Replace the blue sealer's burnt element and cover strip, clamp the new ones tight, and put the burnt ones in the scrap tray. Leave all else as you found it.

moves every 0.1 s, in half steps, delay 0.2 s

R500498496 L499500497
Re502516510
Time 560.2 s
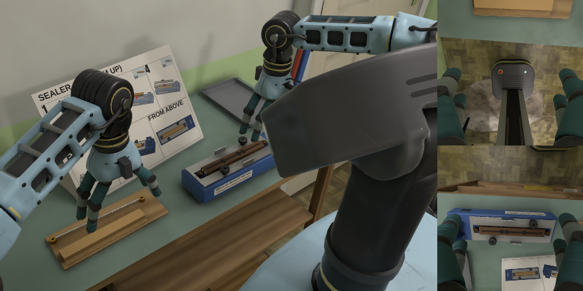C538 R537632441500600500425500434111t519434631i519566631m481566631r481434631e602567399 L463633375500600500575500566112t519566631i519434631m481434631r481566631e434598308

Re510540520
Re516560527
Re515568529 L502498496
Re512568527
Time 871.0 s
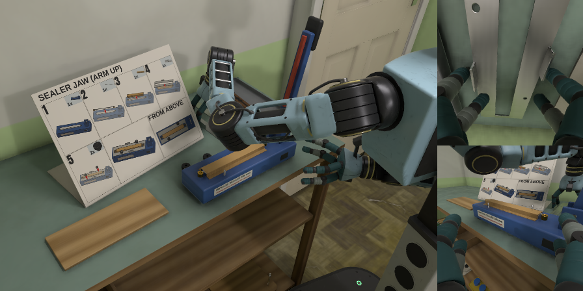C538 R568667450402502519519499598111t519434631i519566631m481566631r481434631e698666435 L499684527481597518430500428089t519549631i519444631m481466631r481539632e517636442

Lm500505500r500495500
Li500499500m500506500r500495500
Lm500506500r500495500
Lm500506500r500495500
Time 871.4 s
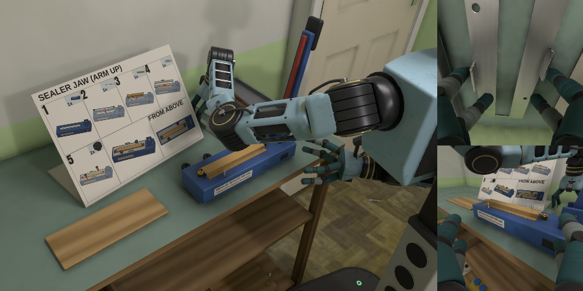C538 R568667450402502519519499598111t519434631i519566631m481566631r481434631e698666435 L499684527481597518430500428090t519549631i519443631m481471631r481534632e517636442

Lm500506500r500494500
Lm500506500r500494500
Lm500506500r500494500
Lm500506500r500494500
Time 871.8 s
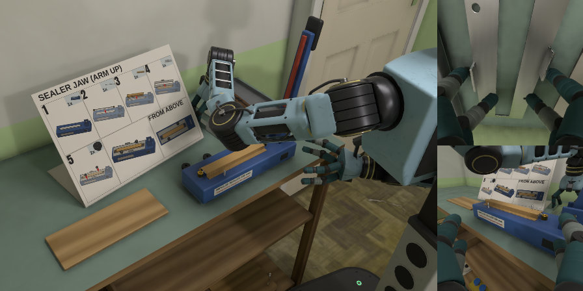C538 R568667450402502519519499598111t519434631i519566631m481566631r481434631e698666435 L499684527481597518430500428091t519549631i519442631m481478631r481528632e517636442

Lm500506500r500494500
Lm500506500r500494500
Lm500506500r500494500
Lm500506500r500494500
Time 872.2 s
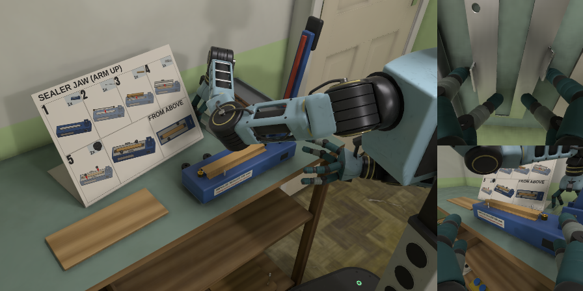C538 R568667450402502519519499598111t519434631i519566631m481566631r481434631e698666435 L499684527481597518430500428091t519549631i519442631m481484631r481521632e517636442

Lm500506500r500494500
Lm500506500r500494500
Lm500506500r500493500
Lr500494500
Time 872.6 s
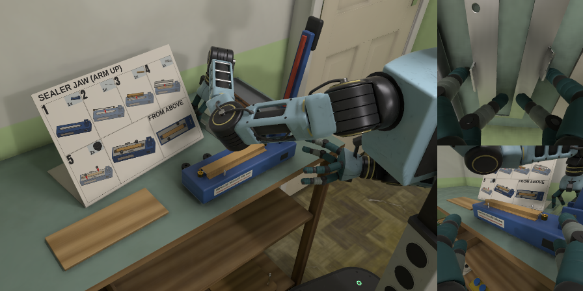C538 R568667450402502519519499598111t519434631i519566631m481566631r481434631e698666435 L499684527481597518430500428091t519549631i519442631m481491632r481515632e517636442

Lr500494500
Lt500499500i500502500m500504498r500496498
Lt500487500i500521502m500518490r500482490
Lt500496500i500504500m500501499r500495499
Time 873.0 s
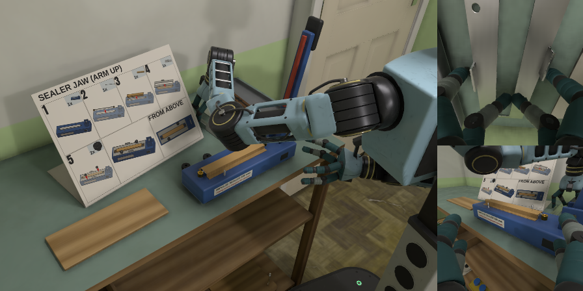C538 R568667450402502519519499598111t519434631i519566631m481566631r481434631e698666435 L499684527481597518430500428091t519549631i519442631m481495632r481509632e517636442

Lt500502500i500502499
Lt500491500i500513501m500514493r500487494
Lt500479498i500532500m500528482r500473483
Lt500469495i500545495m500537471r500465472
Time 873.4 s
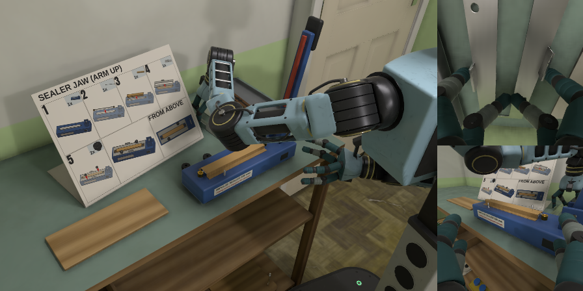C538 R568667450402502519519499598111t519434631i519566631m481566631r481434631e698666435 L499684527481597518430500428083t519547631i519447631m481495631r481507632e517636442

hold
Lt500470495i500546493m500537471r500464473
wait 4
L501494498
L501492498
L501490498
L503486499
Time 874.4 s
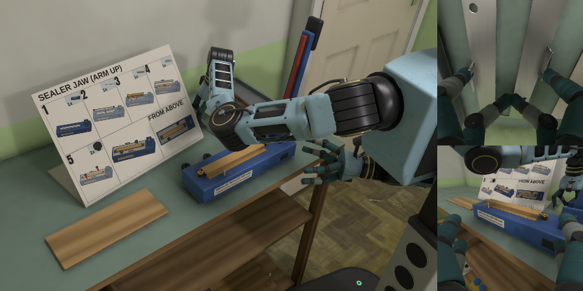C538 R568667450402502519519499598111t519434631i519566631m481566631r481434631e698666435 L499684527481597518430500428079t519544631i519448632m481496631r481506631e517637441

L503482497
L503480497
hold
L503488499
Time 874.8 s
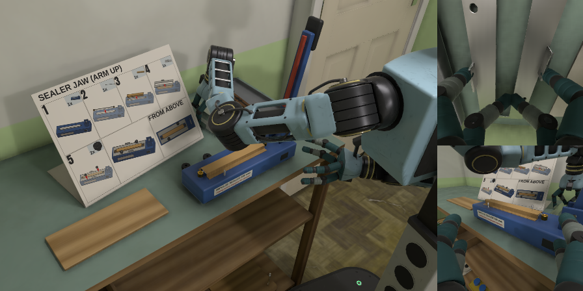C538 R568667450402502519519499598111t519434631i519566631m481566631r481434631e698666435 L499682527481597518430500428079t519544631i519448632m481496631r481506631e517636441

hold
hold
hold
L505480498
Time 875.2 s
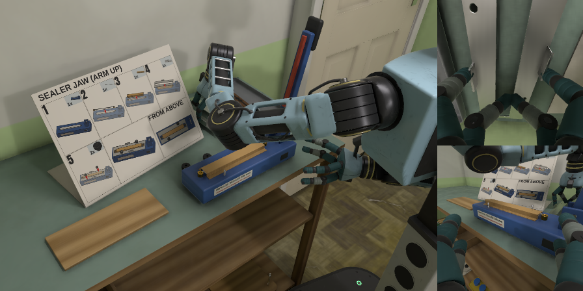C538 R568667450402502519519499598111t519434631i519566631m481566631r481434631e698666435 L499681527481597518430500428079t519544631i519448632m481496631r481506631e517636441

L507466494
L509456491
L512454488
L518454480
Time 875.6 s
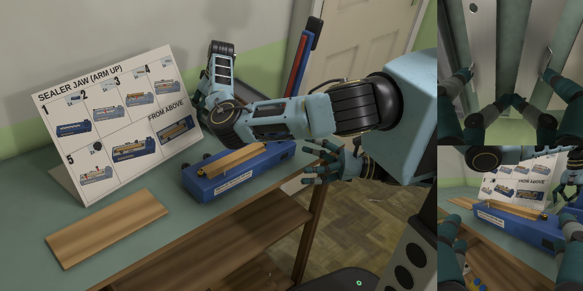C538 R568667450402502519519499598111t519434631i519566631m481566631r481434631e698666435 L499678527481597518430500428079t519544631i519448632m481496631r481506631e516635441

L524456472
L529458465500504500500
L529460461501510498500
L529460456499516497500
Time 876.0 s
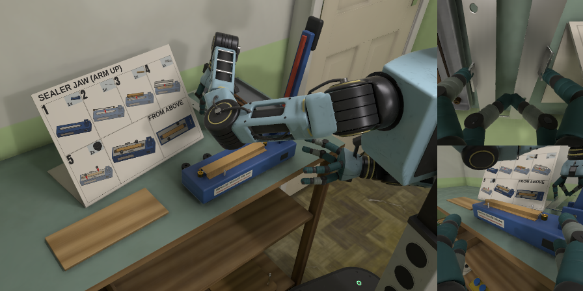C538 R568667450402502519519499598111t519434631i519566631m481566631r481434631e698666435 L502671523481596518430500428079t519544631i519448632m481496631r481506631e515634439

L526462453498520499500
L524464447498524499500
L523470445498526499500
L518474447498526499500
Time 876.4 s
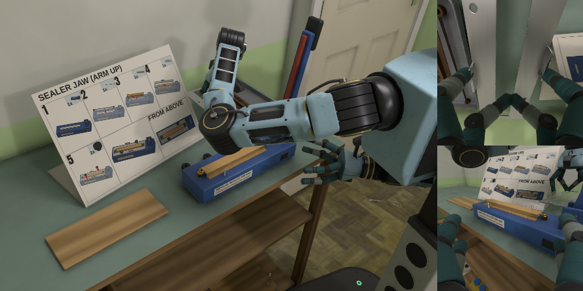C538 R568667450402502519519499598111t519434631i519566631m481566631r481434631e698666435 L507664516483596520424500435079t519544631i519448632m481496631r481506631e512632433

L513478449498528499500
L508482451500528500500
L505486452500530500500
L502486453498530499500
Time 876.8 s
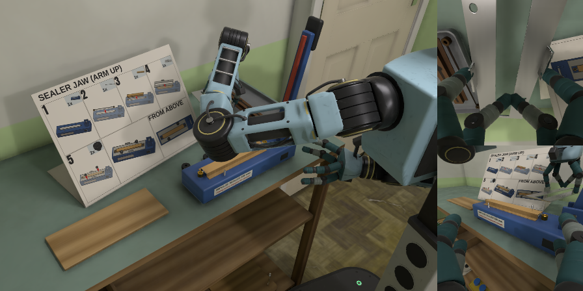C538 R568667450402502519519499598111t519434631i519566631m481566631r481434631e698666435 L509661508486596522415500448079t519544631i519448632m481496631r481506631e508630424

L501488454498530499500
L499488455498530499500
L501490456498532499500
L501490454500532500500
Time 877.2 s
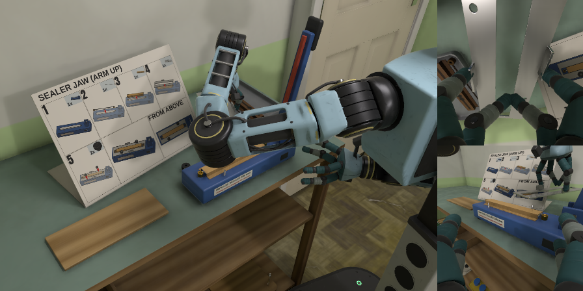C538 R568667450402502519519499598111t519434631i519566631m481566631r481434631e698666435 L509659500490596525407500464079t519544631i519448632m481496631r481506631e506626414

L500492453500532500500
L500494453500532500500
L501494456498530499500
L503494455498530499500
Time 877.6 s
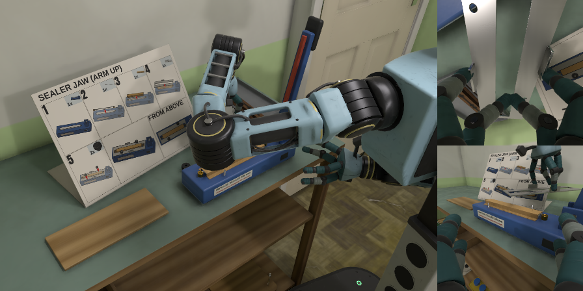C538 R568667450402502519519499598111t519434631i519566631m481566631r481434631e698666435 L509658492495596526402500482079t519544631i519448632m481496631r481506631e505618404

L503494455498530499500
L501494454500532500500
L499494455500532500500
L501496456500530500500
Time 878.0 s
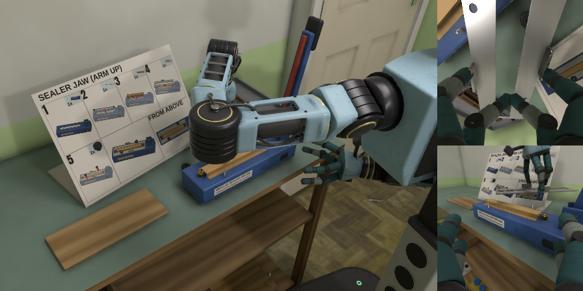C538 R568667450402502519519499598111t519434631i519566631m481566631r481434631e698666435 L509658485500596526400500500079t519544631i519448632m481496631r481506631e506607395

L502496457498530499500
L506496459498530499500
L509496462498530499500
L512498466500530500500
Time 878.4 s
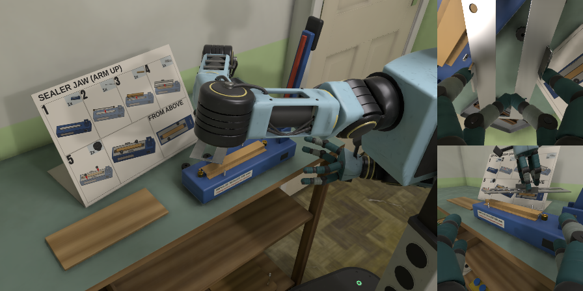C538 R568667450402502519519499598111t519434631i519566631m481566631r481434631e698666435 L509658478505596526402500518079t519544631i519448632m481496631r481506631e509593389

L514498469500528500500
L518496471500528500500
L522494473500528500500
L524496472497528501500
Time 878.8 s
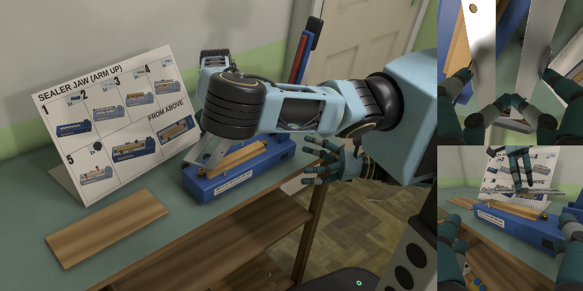C538 R568667449402502519519499598111t519434631i519566631m481566631r481434631e698666435 L511658472510596525406500535079t519544631i519448632m481496631r481506631e512586385

L525498470497528501500
L524500472500526500500
L524502472500526500500
L525502474500524500500
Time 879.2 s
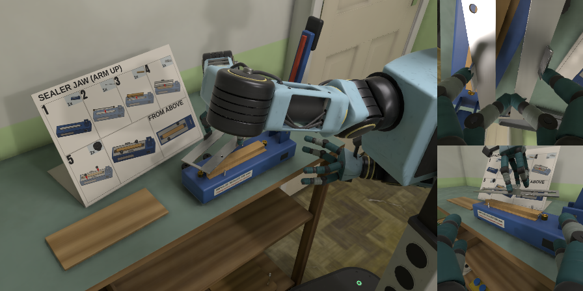C538 R568667449402502519519499598111t519434631i519566631m481566631r481434631e698666435 L515658467513597523414500550079t519544631i519448632m481496631r481506631e515583382

L524504476498524499500
L523506480498522499500
L521508483500520500500
L523516489499518502500
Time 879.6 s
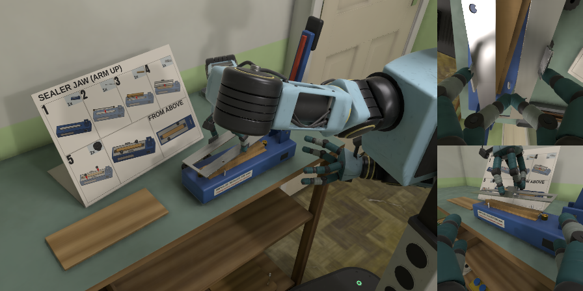C538 R568667449402502519519499598111t519434631i519566631m481566631r481434631e698666435 L518659463517596521422500562079t519544631i519448632m481496631r481506631e517581380

L525524494499514502500
L521520499
L513510500
hold
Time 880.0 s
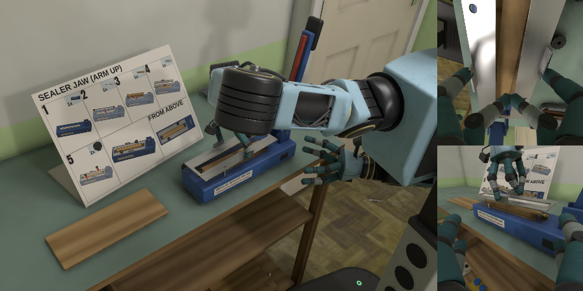C538 R568667449402502519519499598111t519434631i519566631m481566631r481434631e698666435 L522663461518596519428500570079t519544631i519448632m481496631r481506631e517580380

hold
hold
hold
L502498501
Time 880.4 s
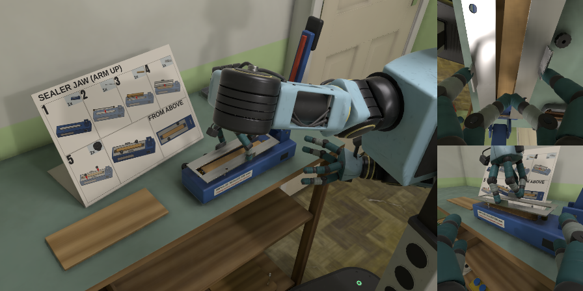C538 R568667449402502519519499598111t519434631i519566631m481566631r481434631e698666435 L523664461518596519429500570079t519544631i519448632m481496631r481506631e517581380

L503500503497502501500
L503500503497504501500
L503502503497506501500
L503502503
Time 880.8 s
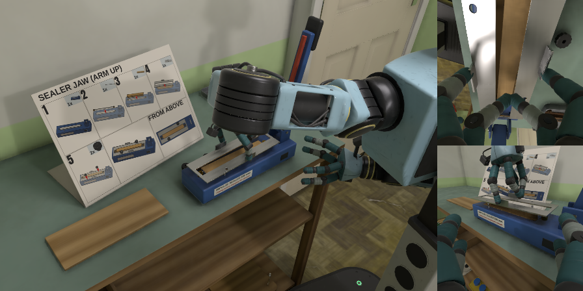C538 R568667449402502519519499598111t519434631i519566631m481566631r481434631e698666435 L523664461518597518429500571079t519544631i519448632m481496631r481506631e517581381

L503502503500504500500
L504500502500504500500
L502498501
hold
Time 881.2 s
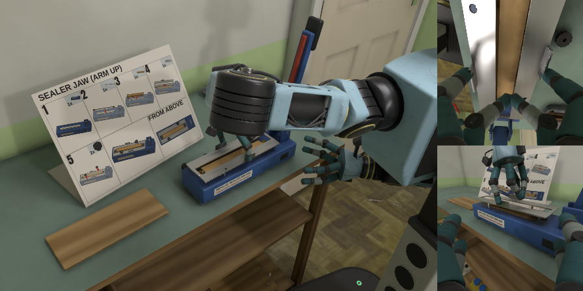C538 R568667449402502519519499598111t519434631i519566631m481566631r481434631e698666435 L523665462519597517431500573079t519544631i519448632m481496631r481506631e515583382

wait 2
L503496499499500502500
L503498499
hold
L503500499
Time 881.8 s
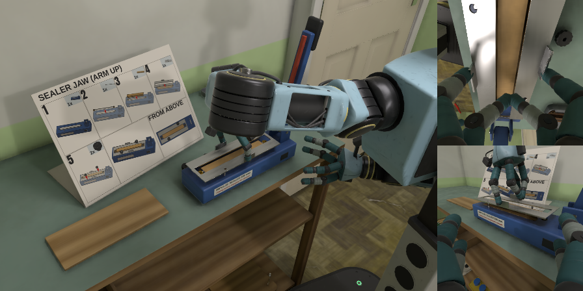C538 R568667449402502519519499598111t519434631i519566631m481566631r481434631e698666435 L523665462519597517432501573079t519544631i519448632m481496631r481506631e515583382

hold
L502500501
L502500501
L502500501
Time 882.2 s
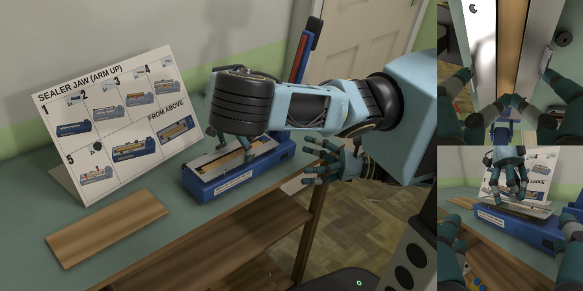C538 R568667449402502519519499598111t519434631i519566631m481566631r481434631e698666435 L523665462519597517432500573079t519544631i519448632m481496631r481506631e515583382

L503502499
L503502499
L503504499
L502504501
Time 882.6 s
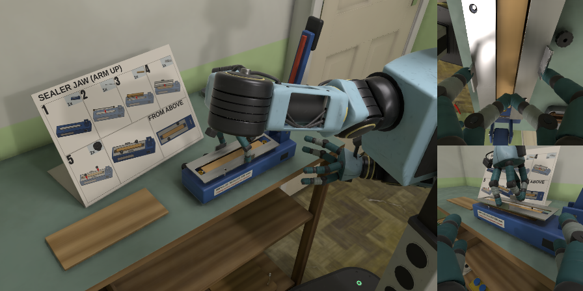C538 R568667449402502519519499598111t519434631i519566631m481566631r481434631e698666435 L523666462519597517432500573079t519544631i519448632m481496631r481506631e515583382

L502504501
L502504501
L503504499
L503504499
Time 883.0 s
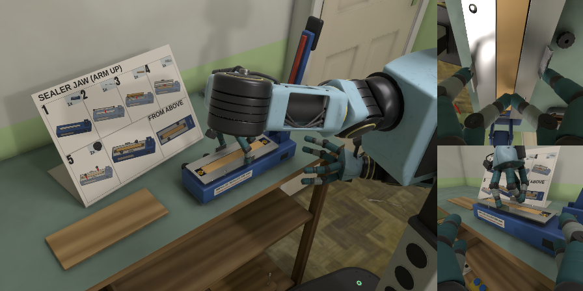C538 R568667449402502519519499598111t519434631i519566631m481566631r481434631e698666435 L523667462519597517432500573079t519544631i519448632m481496631r481506631e514584383

L503502499
L503502499
hold
L500500500
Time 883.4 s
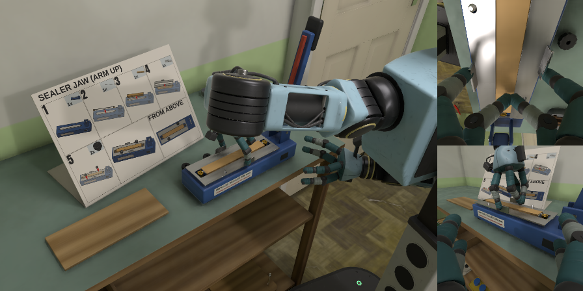C538 R568667449402502519519499598111t519434631i519566631m481566631r481434631e698666435 L523668462519597517432500573079t519544631i519448632m481496631r481506631e514584383

L502500501
L502500501
hold
L503498499
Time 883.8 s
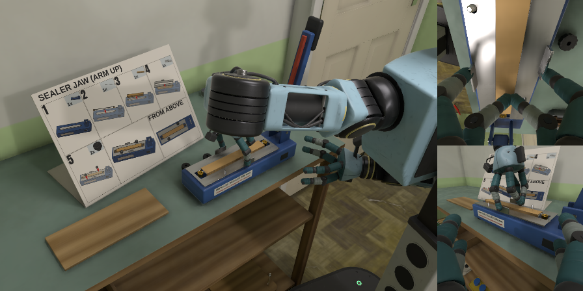C538 R568667449402502519519499598111t519434631i519566631m481566631r481434631e698666435 L523669462519597517432500573079t519544631i519448632m481496631r481506631e514584383

L503500499
hold
L503500499
L503496499
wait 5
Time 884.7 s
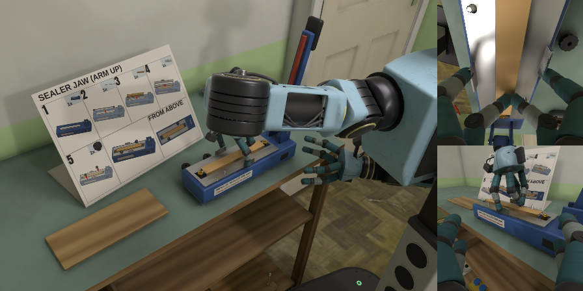C538 R568667449402502519519499598111t519434631i519566631m481566631r481434631e698666435 L523669462519597517432500573080t519544631i519448632m481496631r481506631e514584383

hold
L502500501t500483499i500526500m500523487r500478488
Lt500498500i500502500m500502499r500498499
Lt500502500i500498500m500498500r500502500
L503498499t500504500i500497500m500496499r500504499
Lt500509500i500492500m500487499r500513499
Lt500522499i500487500m500464500r500536500
Lt500519500i500490500m500450500r500548500
Lt500511500i500495500
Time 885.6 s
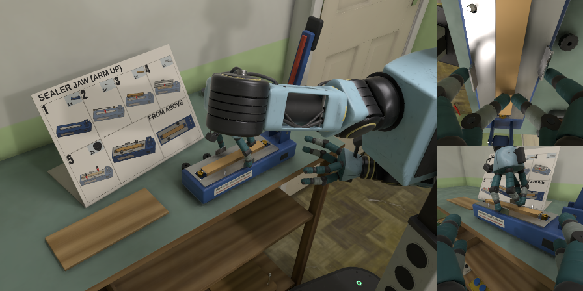C538 R568667449402502519519499598111t519434631i519566631m481566631r481434631e698666435 L523669462518597517432500573089t519549631i519443631m481491631r481511631e514584383

Lt500498500
Lt500493500
Lt500494500
Li500502500m500498500
